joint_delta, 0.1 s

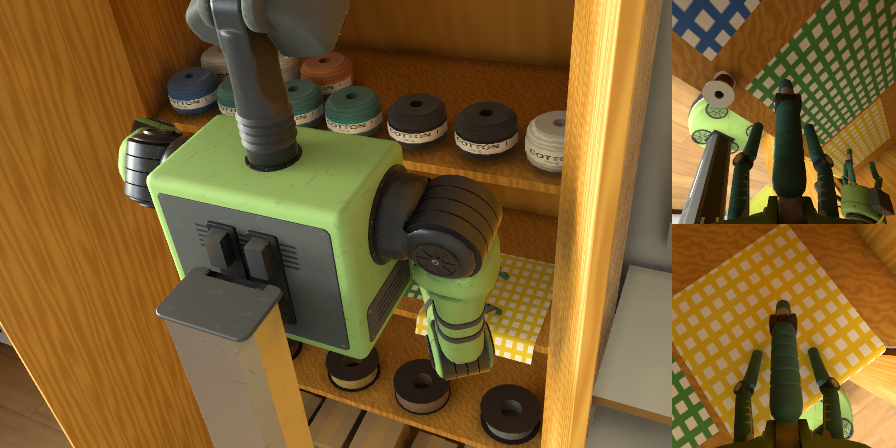R joints 11 -2 -33 73 -36 -69 46, 506 -125 26, 55 -36 -75, -16 -93 33, 72. L joints 61 49 -104 95 -131 43 -37, 476 214 66, 30 -13 -94, 92 -20 32, 63. Torso joints 945. Camera -535 -449 1073, 67 43 -61, 45 -88 -13

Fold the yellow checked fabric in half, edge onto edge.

R497498499499498499502501 L500499500498501500499500
